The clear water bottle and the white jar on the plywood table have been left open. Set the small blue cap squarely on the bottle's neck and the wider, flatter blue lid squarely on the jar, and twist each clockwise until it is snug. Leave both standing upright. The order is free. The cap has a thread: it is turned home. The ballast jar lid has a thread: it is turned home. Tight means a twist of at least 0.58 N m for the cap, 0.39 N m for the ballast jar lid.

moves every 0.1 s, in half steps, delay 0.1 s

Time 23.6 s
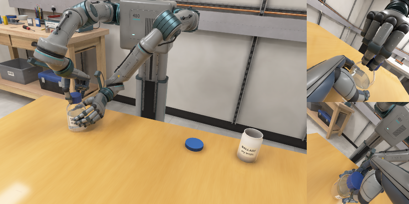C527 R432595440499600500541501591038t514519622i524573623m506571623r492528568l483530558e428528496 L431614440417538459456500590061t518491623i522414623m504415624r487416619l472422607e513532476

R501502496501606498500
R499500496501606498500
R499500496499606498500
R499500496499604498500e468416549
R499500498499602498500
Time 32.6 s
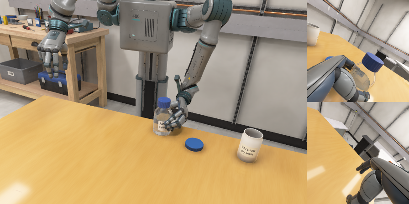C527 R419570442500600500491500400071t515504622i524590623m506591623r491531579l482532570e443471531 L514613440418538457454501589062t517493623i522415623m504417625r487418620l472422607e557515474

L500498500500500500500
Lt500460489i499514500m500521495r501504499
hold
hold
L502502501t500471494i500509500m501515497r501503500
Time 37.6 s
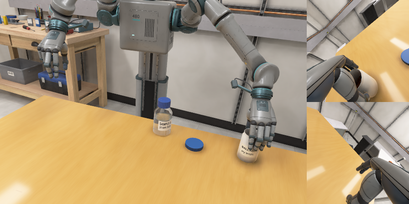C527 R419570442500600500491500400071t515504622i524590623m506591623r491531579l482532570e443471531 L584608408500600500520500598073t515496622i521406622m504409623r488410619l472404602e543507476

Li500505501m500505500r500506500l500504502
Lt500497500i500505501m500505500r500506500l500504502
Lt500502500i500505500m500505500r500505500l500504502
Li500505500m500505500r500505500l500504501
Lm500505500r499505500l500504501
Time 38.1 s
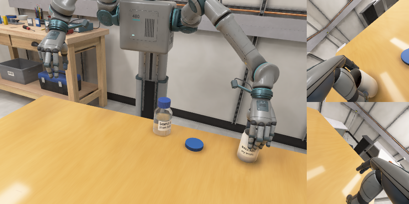C527 R419570442500600500491500400071t515504622i524590623m506591623r491531579l482532570e443471531 L584608408500600500520500598063t516493622i521413623m504417623r488419619l472410604e543507476

Li500506500m499500500r499505500l500503501
Li500506500m500499500r500505500l500499500
Li500506500m500498500r500505500l500499500
Li500505500r500505500l500502501
Li500505500r500505500l500504501
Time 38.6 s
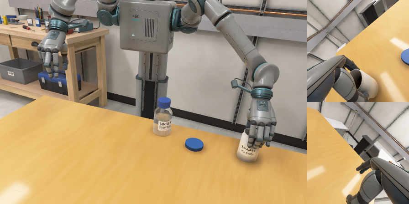C527 R419570442500600500491500400071t515504622i524590623m506591623r491531579l482532570e443471531 L584608408500600500520500598061t516496622i521421623m504418623r487426619l472412605e543507476

Li501500500r500498500l500505501
Lt500486500i500505500m500504500l500509502
Lt501474498i500511499m500507499
Lt502466494i499517497m500510498r500501500
Lt502470494i499520497r501505499
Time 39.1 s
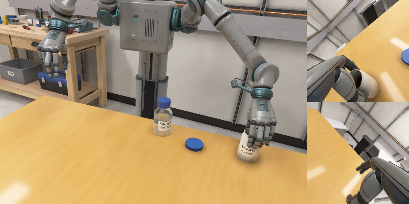C527 R419570442500600500491500400071t515504622i524590623m506591623r491531579l482532570e443471531 L584608408500600500520500598056t515492623i521422623m504420623r487425619l472422607e543507476

Lt502468492i499525495m501514497l501505500
Lm501515497r501506499
Ll500504500
hold
L498500499
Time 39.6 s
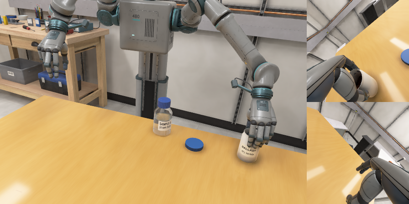C527 R419570442500600500491500400071t515504622i524590623m506591623r491531579l482532570e443471531 L584608408500600500520500598054t517490623i521422623m504420623r488426619l473428607e543507476

L498490499500498500500t500467491
L488482497500500500500
L454482486500516500500
L416488475500536500500
L394492469500546500500
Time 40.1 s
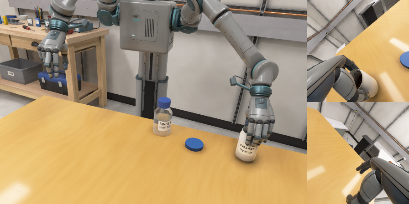C527 R419570442500600500491500400071t515504622i524590623m506591623r491531579l482532570e443471531 L580606407500600500524500597054t517490623i521422623m504420623r488427619l472428608e541505476

L390496470500548500500t498467491m501513497
L390500476500548500500
L392500485500548500500e480506499
L389498495500548500500
L389498503500548500500
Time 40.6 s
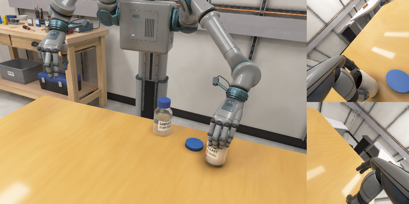C527 R419570442500600500491500400071t515504622i524590623m506591623r491531579l482532570e443471531 L551605400500600501563499577054t516490623i521422623m504420623r488426619l472428607e533507476

L388500515499548502500
L392500525499548502500
L394498531500548500500
L395500536500546500500
L411506532500540500500
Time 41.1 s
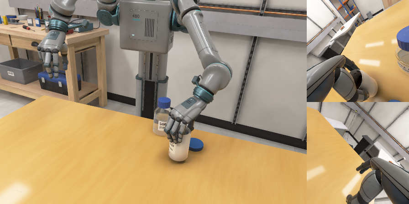C527 R419570442500600500491500400071t515504622i524590623m506591623r491531579l482532570e443471531 L521605405500600500591500542054t516490623i521422623m504420623r488426619l472428607e524507478

L434514523500530500500e485508502
L461518514502518501500
L488514505
hold
L502504501
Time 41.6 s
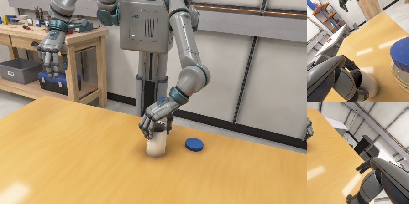C527 R419570442500600500491500400071t515504622i524590623m506591623r491531579l482532570e443471531 L506608411500600500598500520054t516490623i521422623m504420623r488426619l472428607e520509479

hold
hold
L500500500
hold
hold
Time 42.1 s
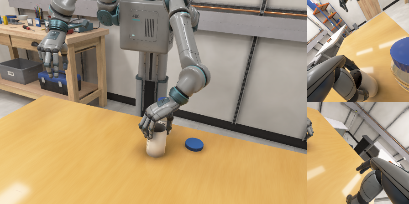C527 R419570442500600500491500400071t515504622i524590623m506591623r491531579l482532570e443471531 L506608411500600501598500520054t516490623i521422623m504420623r488426619l472428607e519509479

hold
Rt500496500i500504499m500504500 Lt499472493i499521497m500511498r500504499
Rt500493500i500507498m500507499 L501502498t499488498i500509499m500505499r500502500
L502504499t500501500i500499500m500499500r500499500l500499500
Rm500504500 Lt500503500i500497500m500497500r500497500l500497500
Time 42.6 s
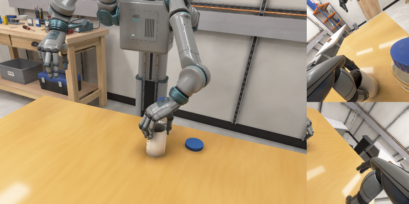C527 R419570442500600500491500400078t515501622i524594622m506594623r491531579l482532570e443471531 L506608411500600501598500520055t516490623i521422623m504419623r487426619l472428607e520509478

Lt500505500i500496500m500496500r500495500l500496500
Lt499512498i499490499m500487499r501481500l500484497
Lt499515498i500481497m500481500r500476500l499479494
Lt499510499i500484498m500486500l500482494
Lt500503500m500494500
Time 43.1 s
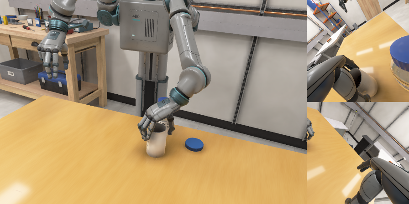C527 R419570442500600500491500400085t515498622i524597621m506598623r491531579l482532570e443471531 L506609411500600501598500520080t516503622i521410622m504406623r488408620l472413605e520509478

Lt500499500l500495497
R502500499 L500498500
R520512489499502487500 L500474500500490500500l500498499
R544528477498506470500 L501444502500478500500
R568544464494504455500 L521420508500466500500
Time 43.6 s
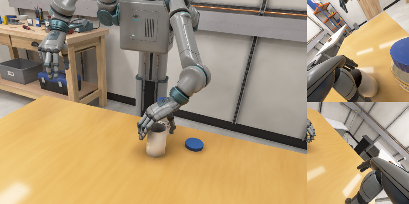C527 R421571441504600500490500400085t515498622i524597621m506598623r491531579l482532570e442472531 L506607411500600501597500523090t515505622i522400620m504400623r487399620l472402600e519507479

R585556455492502444500 L546412514500460500500
R592560450492502438500 L573418522499458502500
R597560448491502435500 L592428527501458502500
R598560446491504435500e356662459 L604442530502454501500e530438541
R593560447491504435500e399680458 L606458531502450501500e533444538
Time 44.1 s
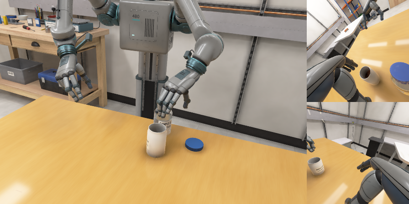C527 R446586429552585495488501401085t515497622i524597621m506598623r491531579l482532570e408490520 L521585415499600500583501556090t515505622i522400620m504400623r487399620l472402600e517490491

R589560445488504437500e449680459 L584508525502446501500e510478517
R587564445488506437500e498672454 L558564516500442500500
R588568449490506439500 L531600506501448498500e491530473
R589566456490504444500 L512608501501458498500e505534466
R576554471490504452500 L502592501501470498500e502536469
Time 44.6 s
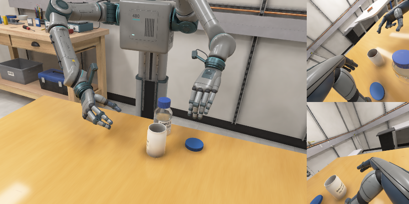C527 R473602416589543487486501401085t515497622i524597621m506598623r491531579l482532570e400533507 L540591420499600500546501589090t515505622i522400620m504400623r487399620l472402600e520486493

R561542488493504463500 L499570502501478498500
R536524497496502478500 L497540503500488500500
hold
hold
R502500501
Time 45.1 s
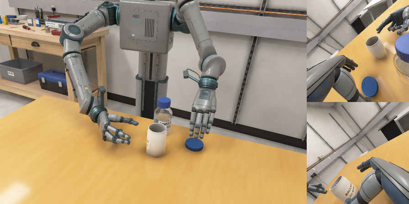C527 R486610411597517484484500401085t515497622i524597621m506598623r491531579l482532570e412553504 L541607421499600500529500596090t515505622i522400620m504400623r487399620l472402600e520493487

hold
Rt500499500i500501500
Rt500497500i499503499m499502500r499502509l500501504
Rt500495500i498505498m499504500r498514529l498507518
Rt500494500i498505498m498506500r496546542l493532533
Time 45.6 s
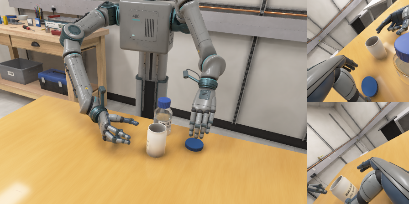C527 R486610411597517484484500401087t515497622i524598621m506599623r491531580l482532571e412553504 L541607421499600500530500595090t515505622i522400620m504400623r487399620l472402600e520493487

Rt500495500m498505500r497569530l490560526
Ri499502499r499558512l491556511
Rr500530499l497536497
Rr500511497l500516494
R502500501t500504500i500497501m500497500r500501499l501503499 L500502500
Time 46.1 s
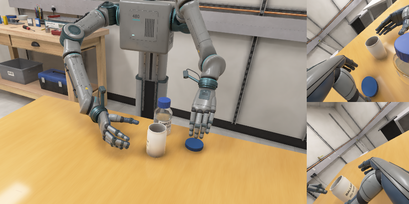C527 R486610411597517484484500401093t515490622i521604619m504605623r488601621l471594602e412553504 L541607421499600500530500595090t515505622i522400620m504400623r487399620l472402600e520493487

R517504498t500505500i500496502m500495500r500497499 L499514498
R534510497500502500500t500505500r500495500 L499528496500498500500
R549516495t500504500i500498501m500496500 L499538496
R554516492500500500500m501500500 L499544498500500500500
R558514491t500511501i500495501m500497500 L501546498
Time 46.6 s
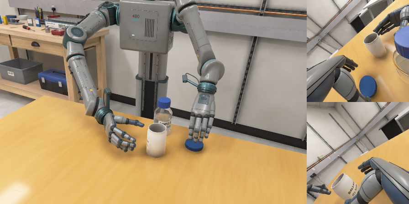C527 R493612411597517484483500401089t515496622i521600620m504600623r488599620l472597601e416556503 L540612420500600500529500596090t515505622i522400620m504400623r487399620l472402600e520496485

R557510489t500503501i500498501m500499500 L501546498
R548508490t500510501i500495501m500497500 L500540500
R535506493t500495499i500501500m500500499 L500528500
R524504496 L500518500
R513502497m500501500 L498512501
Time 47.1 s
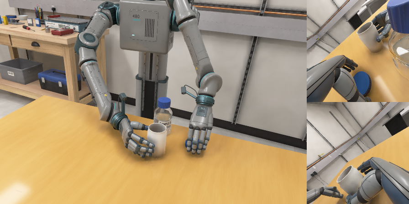C527 R506615408597517484484500401077t515504623i521595621m504597623r488599620l472597601e429561501 L540623420499600500529500596090t515505622i522400620m504400623r487399620l472402600e520505480

R504502499
R502502501
hold
hold
hold
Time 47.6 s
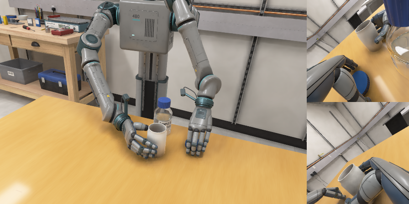C527 R508615408597517484484500401085t515497622i521597621m504598623r488599620l472597601e431561501 L540624420499600500529500596090t515505622i522400620m504400623r487399620l472402600e520506480

hold
hold
R499498502
hold
hold
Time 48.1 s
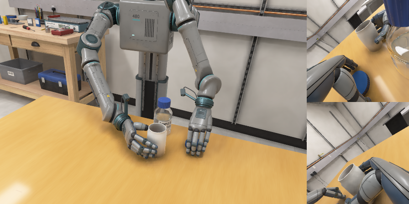C527 R508615408597517484484500401085t515497622i521597621m504598623r488599620l472597601e430561501 L540624420499600500529500596090t515505622i522400620m504400623r487399620l472402600e520506480

hold
Rt500505500i500495501m500495500r500496500l500496502 Lt500495500i500504501m500505500r500505500
hold
Rt500505500m500495500r500496500l500496502 Lt500495500m500505500
Rt500504500i500495501m500495500r500496500l500496502 Lt500495500m500505500r500504500
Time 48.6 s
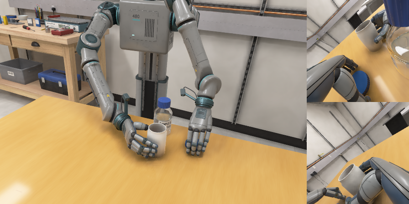C527 R508615408597517484484500401078t515501622i521594622m504595623r488596620l472594602e430561501 L540624420499600500529500596083t515502622i522403621m504404623r487403620l472402600e520506480

Rt500504500i500489501m500495500r500496500l500496502 Lt500495500m500505500r500505500
Rm500495500r500496500l500496501 Li500497499m500505500l500497499
Rt500503500m500495500r500496500l500496501 Lt500496500i500496499m500505500r500504500
Rt500503500i500499500m500495500r500496500 Lm500505500r500505500
Rt500503500i500501500m500495500r500496500l500501500 Li500496499m500505500
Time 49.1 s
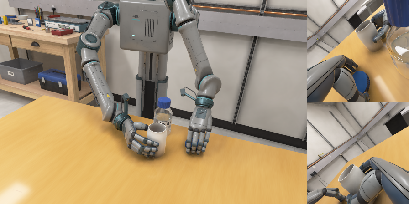C527 R508615408597517484484500401064t515506622i521583623m504588623r488590620l472588604e430561501 L540624420499600500529500596074t516496622i522402621m504411623r487409620l472400599e520506480

Rt500499500m500495500r500496500 Lt499498500m500505500r500504500
Rm500495500r500496500l500501500 Lt499498500m500505500r500505500
Rm500495500r500495500l500497501 Lt499500500m500505500
Rt500510499i500495500m500498499r500492500l501491502 Lt500498500i500502501m500501500r500498500
Rt501523498i499488500m500496499 Lt501485499i499508502m500503499r500496500
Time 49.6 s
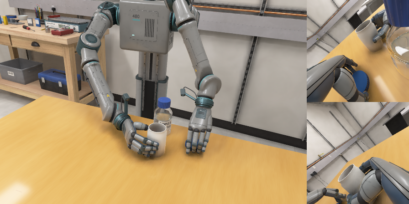C527 R508615408597517484484500401062t515505622i521584623m504581623r488584620l472588605e430561501 L540624420499600500529500596071t515494622i522398620m504417623r487416620l472399599e520506480

Rt502533494i499483499m500492498 Lt502472496i499514503m500506498l500501501
Rt502532493i499483498m500490498r500495499 Lt502470495i499515503m500510498
Rt502533492i500481498m500488498l500497501 Lt501475495i500514502m501519497r500501500
Rt501532492r500494499 Lt500477495i500511501m501525496r500504500l500501501
Lm502526496
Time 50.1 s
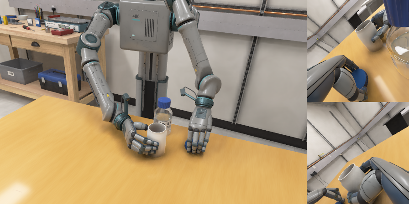C527 R508615408597517484484500401056t516510623i521581623m504581623r487581619l473579607e430561501 L540624420499600500529500596058t517484622i521411623m503411623r487412620l472400599e520506480

Rm500488498 Lt499476494i499508500m502524496l500501501
Lt499474493i499506500m502522496l500501501
hold
hold
Rt499532491l500499500 Li500505501l500501501
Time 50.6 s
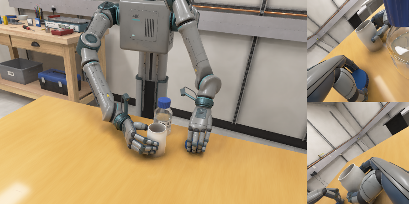C527 R508615408597517484484500401056t516510623i521581623m504581623r487581619l473578607e430561501 L540624420500600500529500596057t517486622i521414623m504413623r487416620l472402600e520506480

L500490500500496500500
L500464500500486500500
L500436500500470500500t498474494l500501501
L500418500500450500500e486426550
L498412499500434500500e486424560
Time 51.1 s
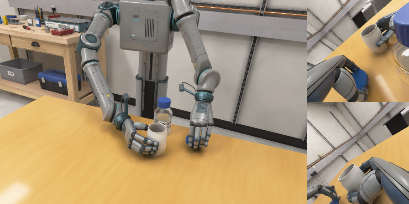C527 R508615408597517484484500401056t516510623i521581623m504581623r487581619l473578607e430561501 L540617420500600500518500598057t516486622i522414623m504413623r487416620l472403601e518500483

L494416498500426500500
L487424494500424500500l500501501
L474438489500426500500
Rt498532491r501494500 L461452483502426501500e481488524
L446470477502426501500e485506502
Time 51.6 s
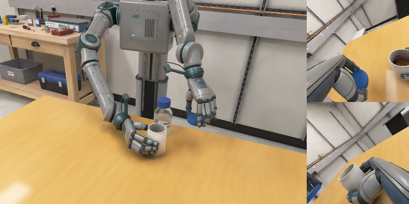C527 R508615408597517484484500401056t516510623i521581623m504581623r487581619l473578607e430561501 L538596418500600499454500589057t516486622i522414623m504413623r487416620l472404602e513485498

L431484471502424501500i499505500l500501501e491524479
L422496466500426500500e497544458
L416502465500428500500e503560445
L424504467500432500500e504574441
R500502500 L434504470500440500500l500502501e495582449
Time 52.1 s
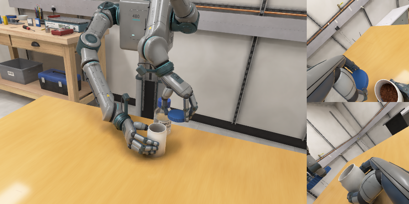C527 R508615408597517484484500401056t515510623i521581623m504581623r488581620l473578607e430561501 L519592411499600500408500539057t515486622i521414623m504413623r487416620l472406602e511493492

L448504478500454500500
L464504486502468501500
L483502493
L497500497500496500500l500502501
hold
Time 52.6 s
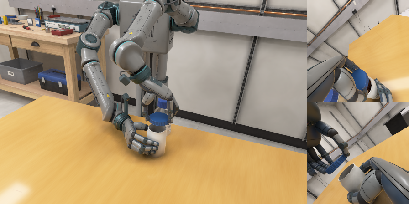C527 R508615408597517484484500401056t515510623i521581623m504581623r488581620l473578607e430561501 L507593406500600500400500502057t515486622i521414623m504413623r487416620l472408603e509510483

hold
L498506499t500472493l500502501
L493520502500498500500
L491530504500496500500
L494532500i498506500l500502501
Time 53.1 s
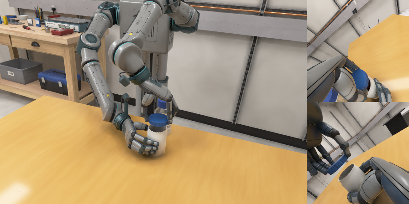C527 R508615408597517484484500401056t515510623i521581623m504581623r488582620l473578607e430561501 L507595407500600500400500501057t515486622i521414623m504413623r487416620l472411604e509511482

L498528499
L500520500500502500500
L500514500500506500500m502523496l500502501
L500514500500510500500
L498514499500516500500
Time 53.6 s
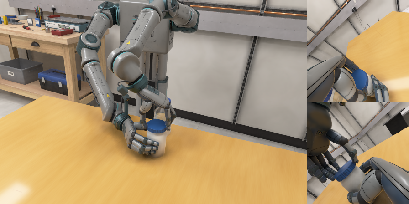C527 R508615408597517484484500401056t515510623i521581623m504581623r488582620l473578607e430561501 L506600407500600500400500502057t515486622i520414623m504413623r487416620l472413605e508514482

L498512499499524502500l500502500
Rt503536489i499478497m500486497r500496500l500495501 L496506499499532502500
L496500499500536500500
L496502501500532500500r500501500l500496499
Rl500498500 Ll500494499
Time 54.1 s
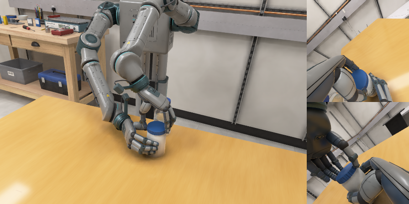C527 R508615408597517484484500401055t516511623i521581623m504581623r488582620l472577607e430561501 L506602407500600500403500525057t515486622i520414623m504413623r487416620l472416605e506509485

hold
hold
hold
Ll500501500
hold
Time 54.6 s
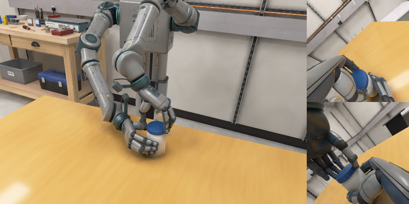C527 R508615408597517484484499401055t517511623i521581623m504581623r488582620l472577607e430561501 L505602407500600500405500532057t515486622i520414623m504413623r487416620l472410604e506507486

hold
L498504499500528500500i500507501l500497499e521476499
L498504501500556500500e537454502
L497504503502580501500
L495506503500596500500e534442520
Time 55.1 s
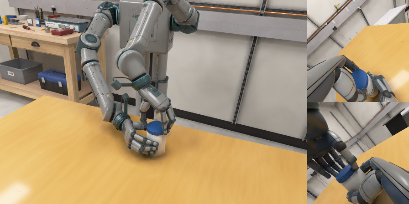C527 R508615408597517484484499401055t517511623i521582623m504581623r488582620l472577607e430561501 L505602407500600500413500550057t515486622i521414623m504413623r487416620l472409603e510502486

L495506505500604500500
L496506507502604501500i499505500m501522496l500499500
L500506508500596500500
L500508508500588500500e459500522
L500506508502588501500e451516514
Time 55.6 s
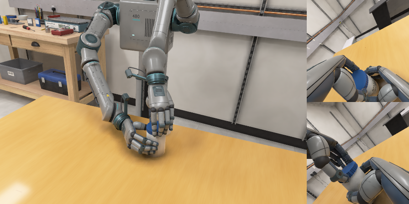C527 R508615408597517484483499401055t517511623i520582623m504581623r488582620l472577607e430561501 L504602409500600500486501599057t515486622i521415623m504413623r487417620l472407603e516490491

L500506506502596501500r501505500l500501501
L505508505502602501500
L507508504500604500500
L507508504500606500500r500502500l500502501
L506508502502608501500
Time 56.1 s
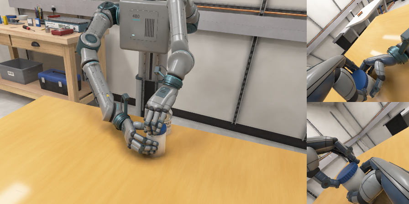C527 R508615409597517484484499401055t517511623i521581623m504581623r488582620l472577607e430561501 L505602411500600500568500574057t514487622i521415623m504414624r487418620l472408603e520493487

L506508500502606501500
L511508499502606501500t502470493r500501500l500502501
L511508499501604498500e507588460
L511508497501602498500e480608468
L507508496502596499500t500471493r501500500l500502501e483624472
